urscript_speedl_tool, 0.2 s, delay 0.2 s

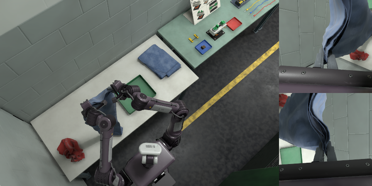R -162 1287 521, -66 67 33, -46 -71 53, 7. L -291 1288 423, -35 75 57, 47 66 -58, 7. Base. Camera 2206, 1 93 36, 100 -1 0

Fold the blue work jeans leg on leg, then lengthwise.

speedl(in_tool([0.001, -0.001, -0.002, 0.00, 0.00, 0.00]), a=5) # right
rq_move(243) # right
speedl(in_tool([0.000, 0.001, -0.002, 0.00, 0.00, 0.00]), a=5) # left
rq_move(243) # left
set_base([0.000, 0.000, 0.00])
